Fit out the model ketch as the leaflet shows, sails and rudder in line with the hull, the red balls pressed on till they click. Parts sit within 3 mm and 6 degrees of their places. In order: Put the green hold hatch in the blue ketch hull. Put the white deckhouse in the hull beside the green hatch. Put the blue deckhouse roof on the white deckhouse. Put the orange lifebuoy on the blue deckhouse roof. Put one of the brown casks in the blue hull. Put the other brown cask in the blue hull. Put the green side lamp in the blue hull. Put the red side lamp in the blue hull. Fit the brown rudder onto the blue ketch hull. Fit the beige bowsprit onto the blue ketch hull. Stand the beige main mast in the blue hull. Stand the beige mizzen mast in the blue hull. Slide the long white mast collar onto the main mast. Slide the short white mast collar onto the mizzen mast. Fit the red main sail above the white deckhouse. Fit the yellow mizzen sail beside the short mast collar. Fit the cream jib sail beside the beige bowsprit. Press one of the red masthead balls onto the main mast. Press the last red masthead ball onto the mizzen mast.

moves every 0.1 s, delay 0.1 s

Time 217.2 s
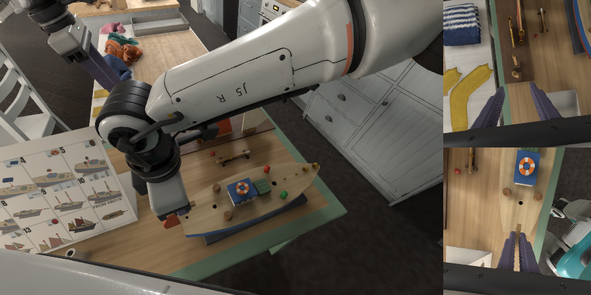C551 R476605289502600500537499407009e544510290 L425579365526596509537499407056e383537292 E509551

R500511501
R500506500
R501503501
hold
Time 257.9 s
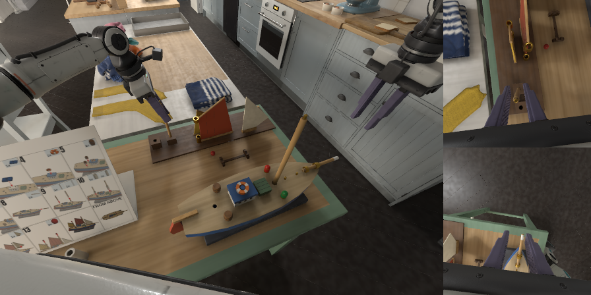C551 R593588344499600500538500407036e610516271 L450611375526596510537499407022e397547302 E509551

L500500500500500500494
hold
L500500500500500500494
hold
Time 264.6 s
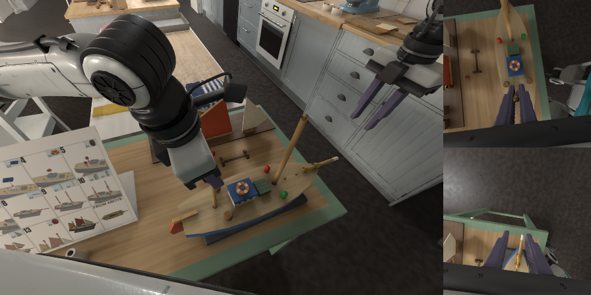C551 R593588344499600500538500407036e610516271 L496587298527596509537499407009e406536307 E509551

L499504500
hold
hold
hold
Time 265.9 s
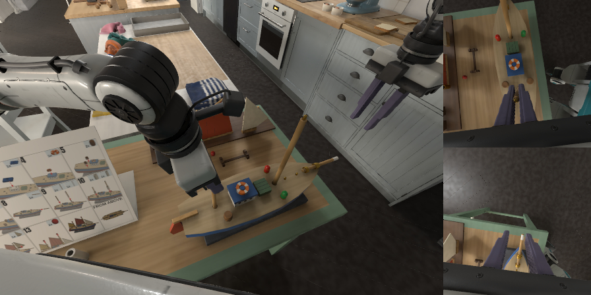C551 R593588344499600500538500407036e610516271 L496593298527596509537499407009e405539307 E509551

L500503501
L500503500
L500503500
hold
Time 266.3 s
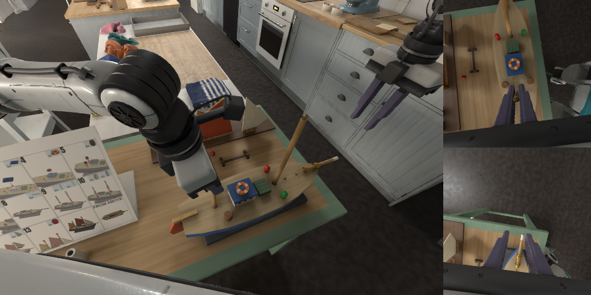C551 R593588344499600500538500407036e610516271 L496594298527596509537499407009e405539307 E509551

hold
L500501500500500500535
L500500500
hold
L500499500
hold
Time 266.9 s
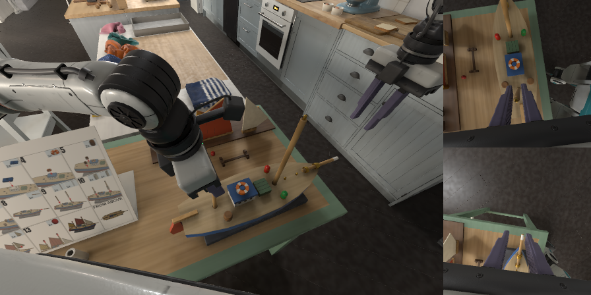C551 R593588344499600500538500407036e610516271 L496594298527596509537499407041e405539307 E509551

hold
hold
hold
hold
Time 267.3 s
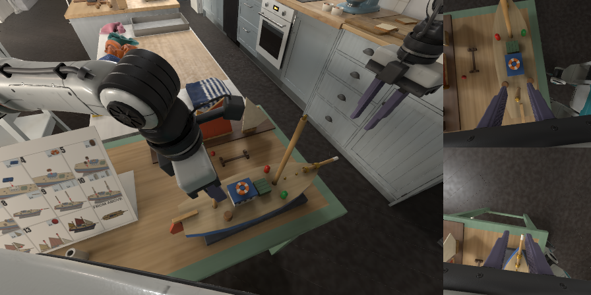C551 R593588344499600500538500407036e610516271 L496594298527596509537499407044e405539307 E509551

L499500499
L492498497
L483495495
L473494493500500501500
L465495493499500503500
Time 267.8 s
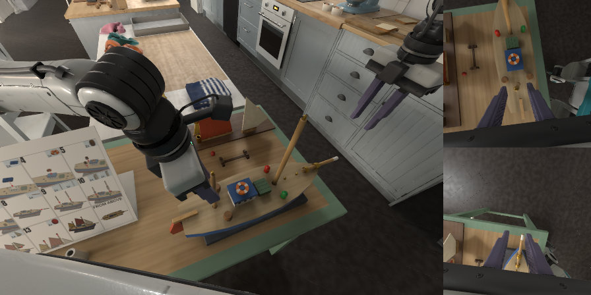C551 R593588344499600500538500407036e610516271 L489592296527596509537499407044e398538303 E509551

L460501498497500508500
L458507504496500511500
L458510507495500513500
L458510508495500513500
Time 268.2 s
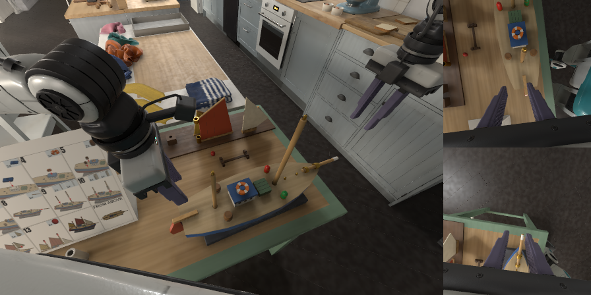C551 R593588344499600500538500407036e610516271 L471594297513599504537499407044e388538296 E509551

L458510509495500513500
L458510509495500513500e489498490
L457509508495500513500e490497490
L457509506496500513500
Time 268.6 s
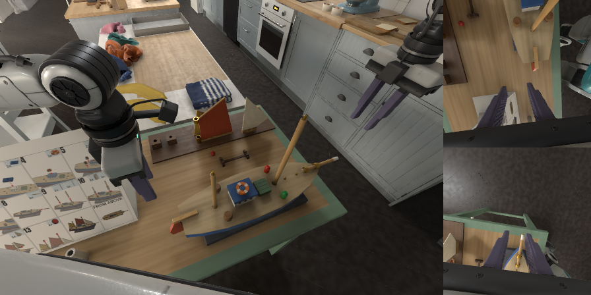C551 R593588344499600500538500407036e610516271 L452598300494600496537498407044e382538291 E509551

L461513498496500513500
L465518489495500514500
L468521483495500514500
L470522481495500514500
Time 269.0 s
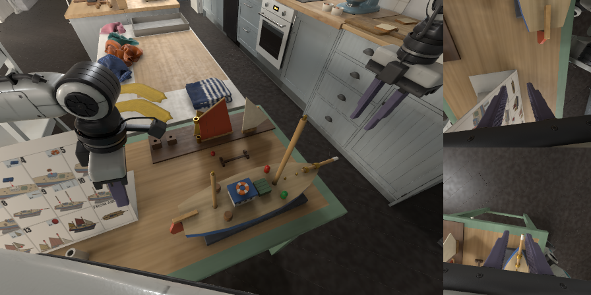C551 R593588344499600500538500407036e610516271 L436606296475596489537499407044e380540288 E509551

L469522479495500514500e501502500
L469521479495500514500e501496501
L469520479495500513500e503496502
L470521477495500513500e503498503
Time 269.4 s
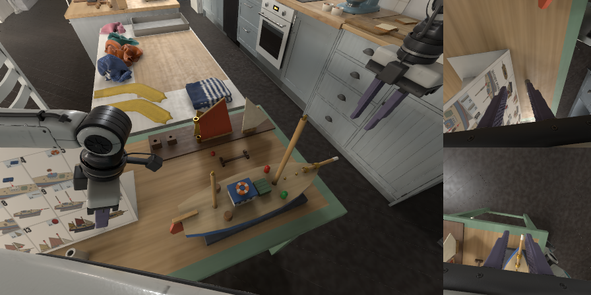C551 R593588344499600500538500407036e610516271 L423616287456588481537499407044e380540289 E509551

L474522475496500511500e503505502
L479523475496500508500e501511500
L484520478497500506500
L487516482498500505500
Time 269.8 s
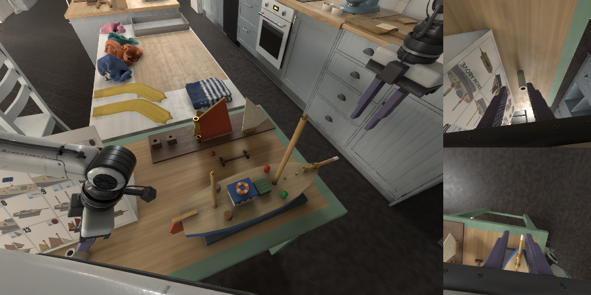C551 R593588344499600500538500407036e610516271 L413625276444579476538499407044e381544289 E509551

L490512488
L492509494
L495506497
L498503499
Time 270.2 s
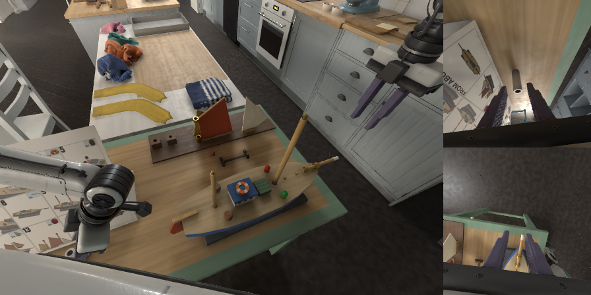C551 R593588344499600500538500407036e610516271 L409629273442578476538499407044e380546287 E509551

hold
hold
L497504499
L493508498
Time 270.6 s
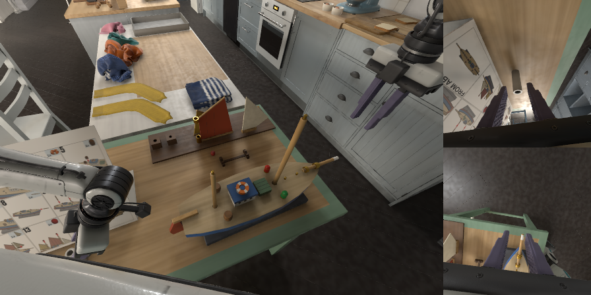C551 R593588344499600500538500407036e610516271 L409630273442578476538499407044e379546287 E509551

L491510497
L492510497
L492510496
L492509497
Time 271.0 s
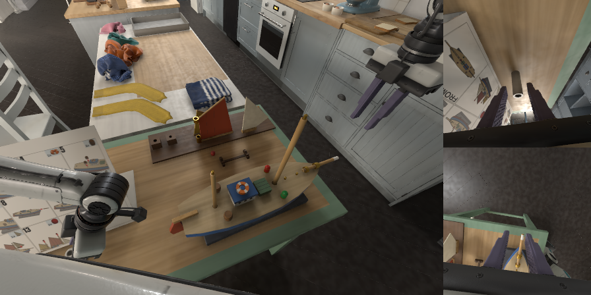C551 R593588344499600500538500407036e610516271 L405634272442578476538499407044e378547285 E509551

L495505498
hold
hold
hold
L500500500500500500495
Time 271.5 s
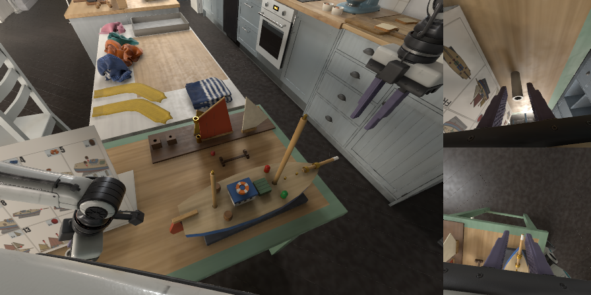C551 R593588344499600500538500407036e610516271 L404636271442578476538499407044e377547283 E509551

hold
hold
hold
L500500500500500500495
hold
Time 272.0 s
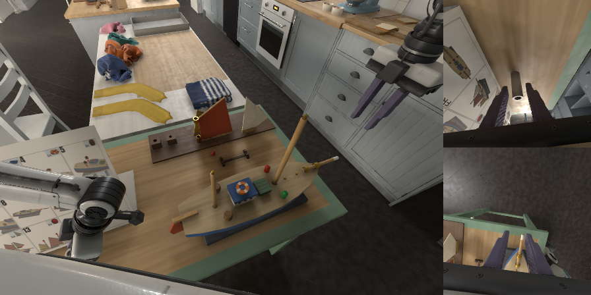C551 R593588344499600500538500407036e610516271 L404636271442578476538499407034e377547283 E509551

L500500500500500500495
hold
L500500500500500500495
hold
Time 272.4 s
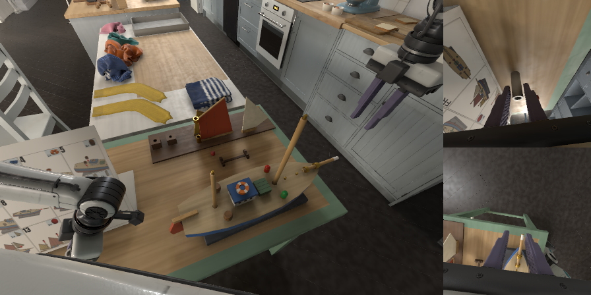C551 R593588344499600500538500407036e610516271 L404636271442578476538499407024e377547283 E509551

L500500500500500500495
hold
L500500501500500500495
hold
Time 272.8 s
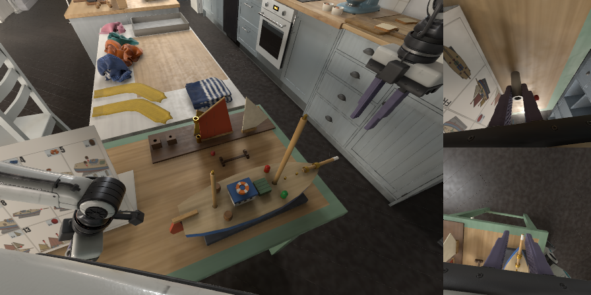C551 R593588344499600500538500407036e610516271 L404636271442578475538499407020e377547283 E509551

L500500500
hold
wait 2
L500491500
L501480500
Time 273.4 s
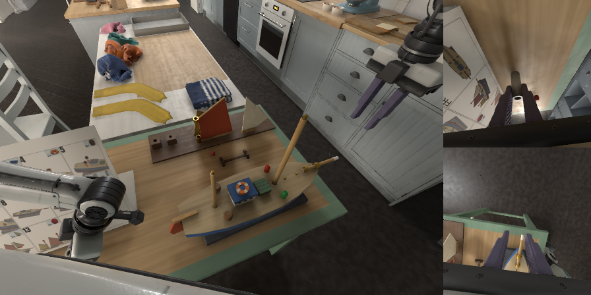C551 R593588344499600500538500407036e610516271 L404634271442578476538499407020e376547283 E509551

L504470503501499499500
L508465507501498499500
L515465513501497497500
L522467518502495495500e504483507
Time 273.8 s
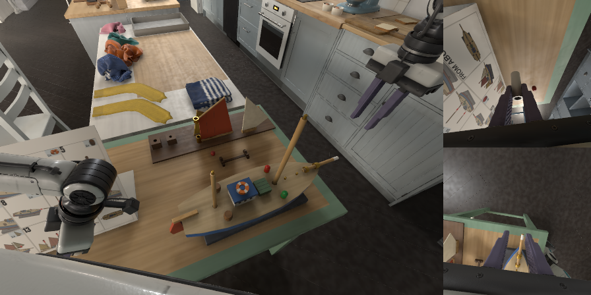C551 R593588344499600500538500407036e610516271 L408620274446580476540499408020e374541281 E509551

L525468520503494495500
L525469520503494495500
L525470520502494494500
L524471520502494494500e508479509
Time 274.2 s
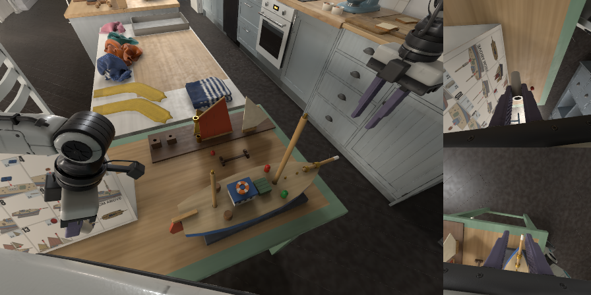C551 R593587344499600500538500407036e610516271 L418606283455586475548499412020e376534284 E509551

L525470520503493494500e510475510
L527469519503491495500e512473511
L529471517503488496500e515476512
L531472515503485498500
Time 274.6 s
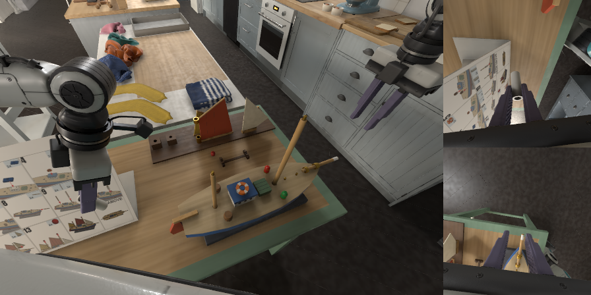C551 R593588344499600500538500407036e610516271 L430594291465590474559499420020e382524289 E509551

L532473515503483498500
L532474515503482498500
L532474515503482498500
L533473515503483498500
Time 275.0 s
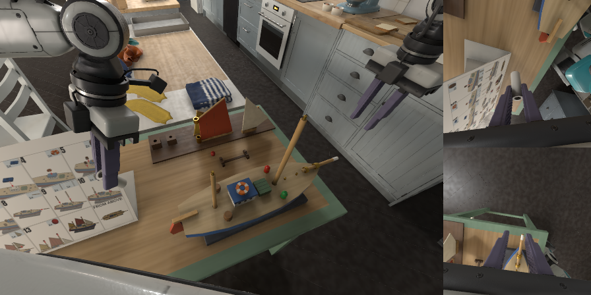C551 R593588344499600500538500407036e610516271 L444581298475592470579501438020e390517295 E509551

L534474515503483498500
L534473515503483498500e519482507
L533473515503483497500e519482505
L532473516504483497500e518484504
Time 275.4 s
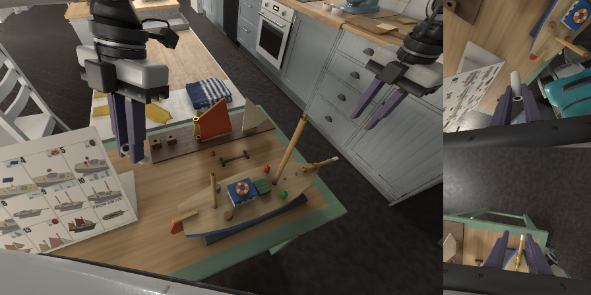C551 R593588344499600500538500407036e610516271 L459569305486594469592501460020e399510298 E509551

L532473516503483498500e519485504
L532474514503483498500e521485504
L534478511501483498500e521487505
L535482508499483498500
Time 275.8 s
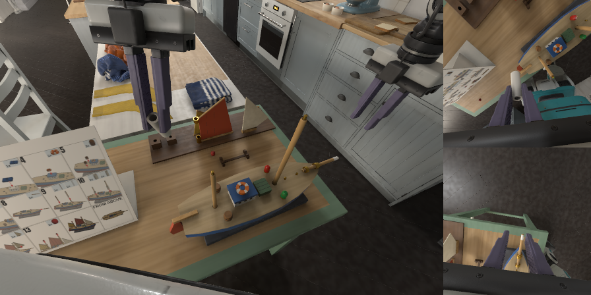C551 R593588344499600500538500407036e610516271 L473558311496595470599499486020e408503300 E509551

L535485505496484498500
L534487502495484498500
L534487501495483498500
L534487502495483498500
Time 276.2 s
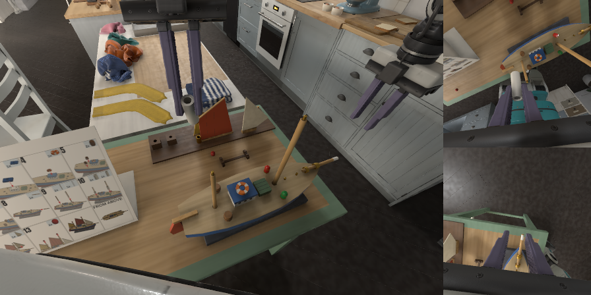C551 R593588344499600500538500407036e610516271 L488552312507593464599497511020e418501303 E509551

L534488503495484498500
L534488503495484498500
L535488503495483497500
L536487503495483497500
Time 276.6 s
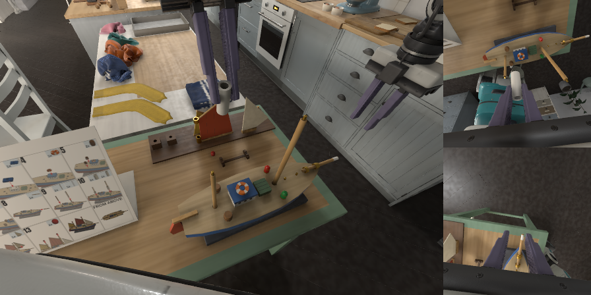C551 R593588344499600500538500407036e610516271 L501547314517590460594496533020e425501304 E509551

L536487504495483498500
L536487505495483498500
L536487505495483498500
L536488503495484497500e517508505
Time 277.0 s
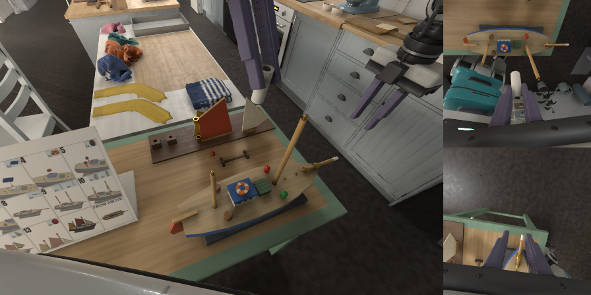C551 R593588344499600500538500407036e610516271 L519541316532586459581498559020e435500305 E509551

L536494500495484496500e511516508
L535501497494484495500e505515507
L528506494495487495500e497511505
L520509493496490495500e492508504
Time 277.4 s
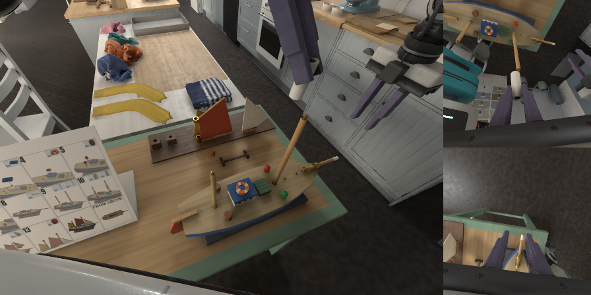C551 R593588344499600500538500407036e610516271 L533540315545580461566499575020e438505308 E509551

L511510495497494497500
L505511498
L502508500
L500505500
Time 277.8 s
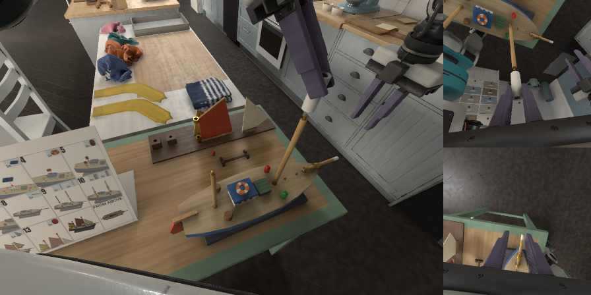C551 R593588344499600500538500407036e610516271 L537544313550578462562499579020e437508309 E509551

hold
hold
hold
L500502499
L501503498
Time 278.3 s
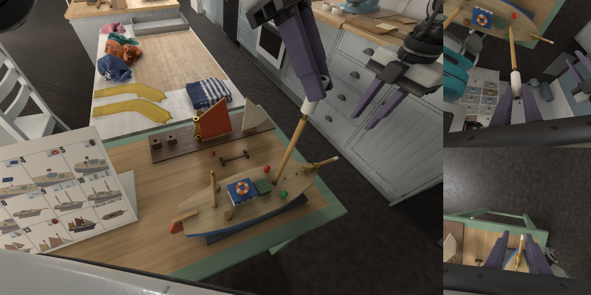C551 R593588344499600500538500407036e610516271 L537545313549578462562499579020e436508309 E509551

L500505499
L500506500
L500506500
L500505500
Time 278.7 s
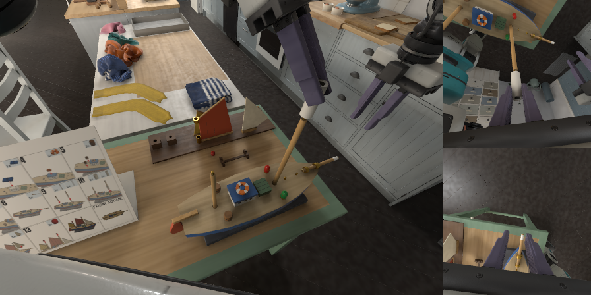C551 R593588344499600500538500407036e610516271 L537547313549578462562499579020e436509309 E509551

L500504500
L500503500
L500502500
hold
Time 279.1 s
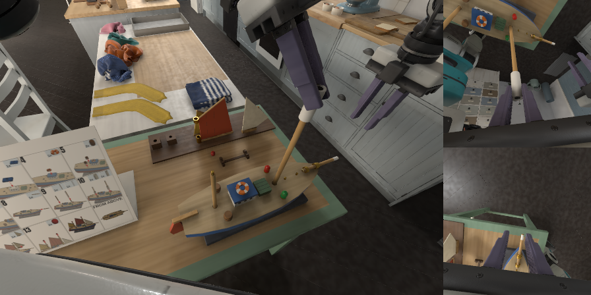C551 R593588344499600500538500407036e610516271 L537549313549578462562499579020e436510310 E509551

hold
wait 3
L500500499
hold
hold
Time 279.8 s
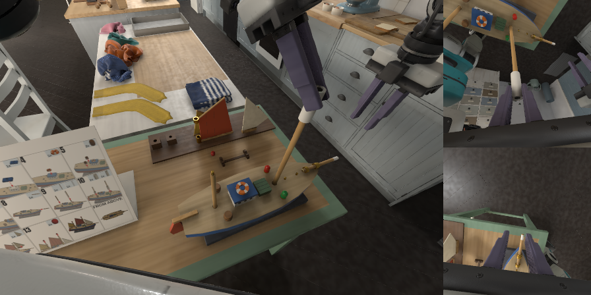C551 R593588344499600500538500407036e610516271 L537549312549578462562499579020e436510310 E509551

hold
L499500500
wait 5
L500501500
L500503500
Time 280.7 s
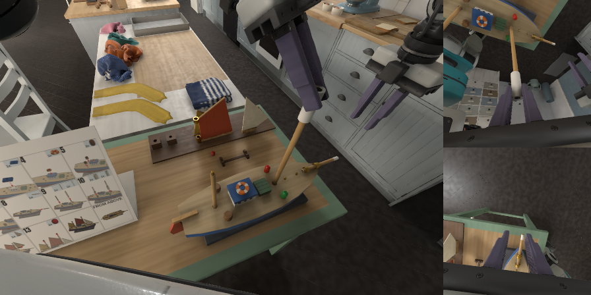C551 R593588344499600500538500407036e610516271 L537549312549578462562499579020e435510310 E509551

L500503500
L500503500
L500503500
L500503500
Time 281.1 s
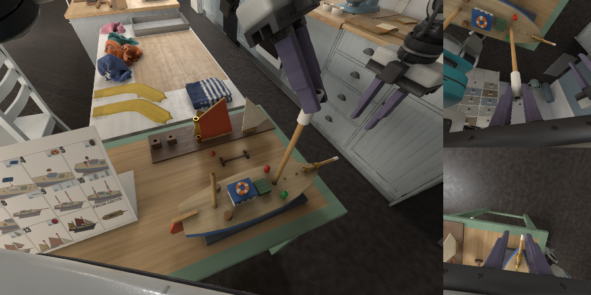C551 R593588344499600500538500407036e610516271 L537550312549578462562499579020e435511310 E509551

L500503500
L501503500
hold
hold
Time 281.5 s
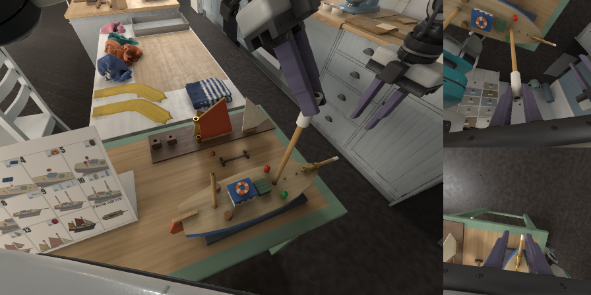C551 R593588344499600500538500407036e610516271 L537552312549578462562499579020e435511310 E509551

L500500500
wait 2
L500503500
L500506500
L499510500
L499513500
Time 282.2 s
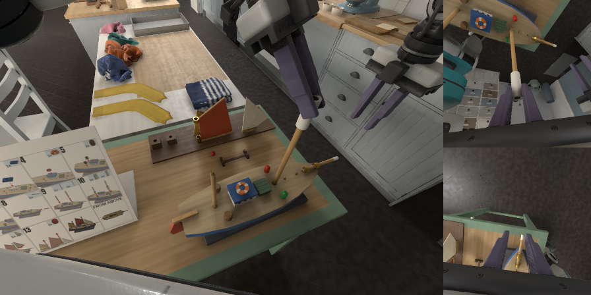C551 R593588344499600500538500407036e610516271 L537554312549578462562499579020e434513311 E509551

L500515501
L500517501
L500519500e496506502
L500521500e496506502
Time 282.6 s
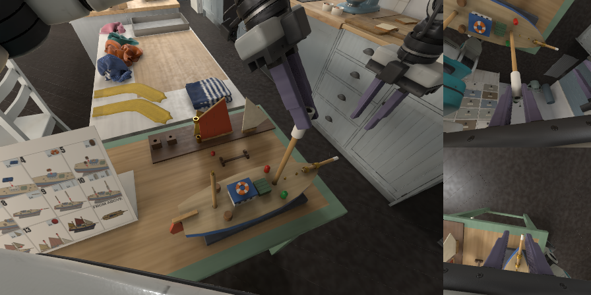C551 R593588344499600500538500407036e610516271 L537562312549578462562499579020e434516311 E509551

L499521501
L499521501
L500520501
L500519501
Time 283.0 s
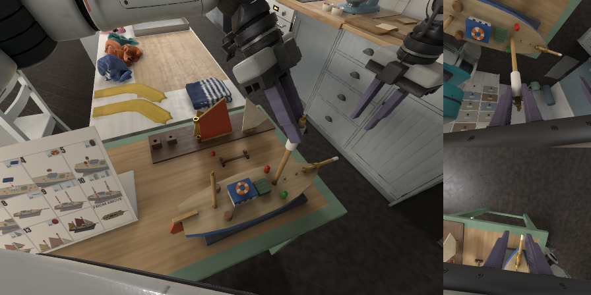C551 R593588344499600500538500407036e610516271 L536571313549578462562499579020e433520312 E509551

L500520500
L500520500
L500521499
L500521499
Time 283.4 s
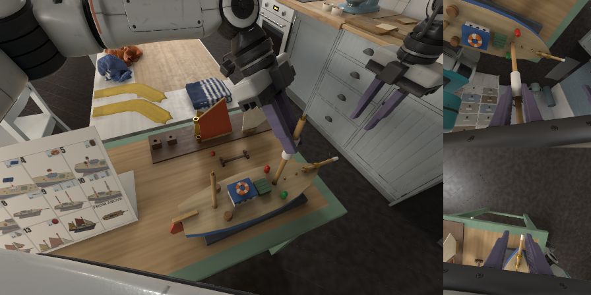C551 R593588344499600500538500407036e610516271 L536580313549578462562499579020e433525313 E509551

L500520499e498507501
L500520500e499506501
L500519500
L500518500
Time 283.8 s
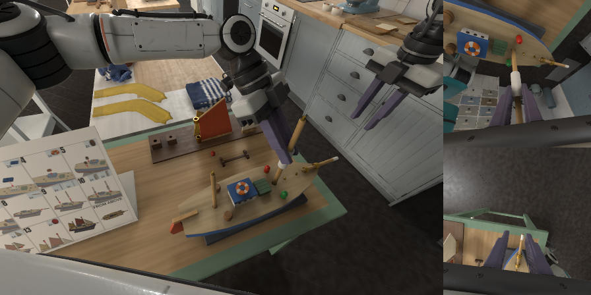C551 R593588344499600500538500407036e610516271 L536589313549578462562500579020e433529314 E509551

L499516501
L499515500
L499511500
L500507500
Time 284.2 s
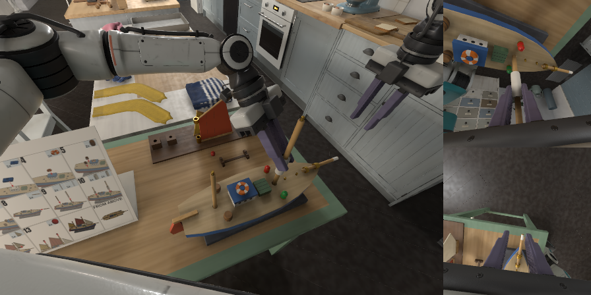C551 R593588344499600500538500407036e610516271 L536595313550578462562499579020e432532314 E509551

L500504500
hold
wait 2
L501501501
L501504501
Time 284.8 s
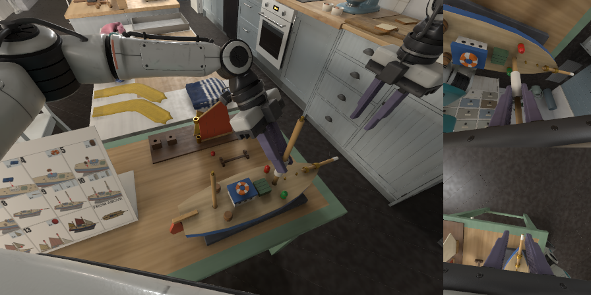C551 R593588344499600500538500407036e610516271 L536596313550578462562499579020e433533314 E509551

L501507500
L501509500
L501510500
L501510500
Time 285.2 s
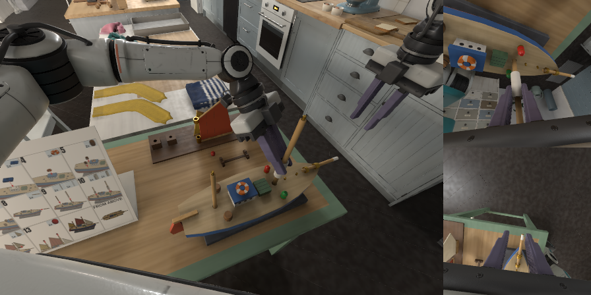C551 R593588344499600500538500407036e610516271 L537599313549578462562499579020e434535314 E509551

L500510500
L499510500
L499511500
L500511500
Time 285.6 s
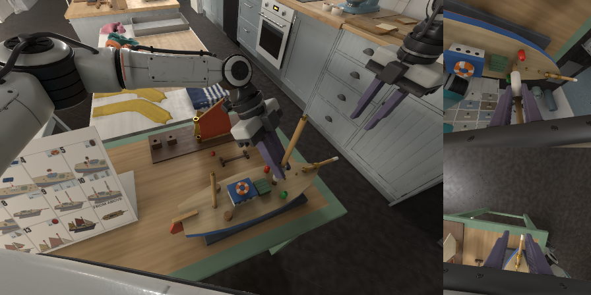C551 R593588344499600500538500407036e610516271 L537604313549578462562499578020e434538314 E509551

L501509500e501501499
L500508500
L500507500
L500506501
